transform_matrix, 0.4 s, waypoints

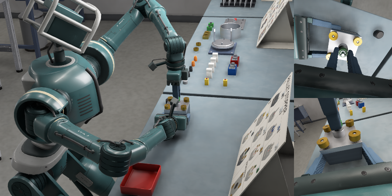R 398 143 26, -4 96 -29, 100 4 0, 84. L 397 174 92, 0 0 -100, -5 100 0, 23. Base. Camera 796 -1417 943, -27 84 -46, 96 27 -7
right matrix: -0.012 0.999 -0.040 0.398 0.290 0.042 0.956 0.143 0.957 0.000 -0.291 0.026; gripper: 0.084
left matrix: -0.999 -0.049 -0.001 0.397 -0.049 0.999 0.002 0.174 0.001 0.003 -1.000 0.092; gripper: 0.023
base: 0.000 0.000 0.000

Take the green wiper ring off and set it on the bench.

right matrix: -0.011 0.999 -0.035 0.397 0.291 0.037 0.956 0.142 0.957 0.000 -0.291 0.027; gripper: 0.074
left matrix: -0.999 -0.042 0.001 0.395 -0.042 0.999 0.002 0.178 -0.002 0.002 -1.000 0.122; gripper: 0.000
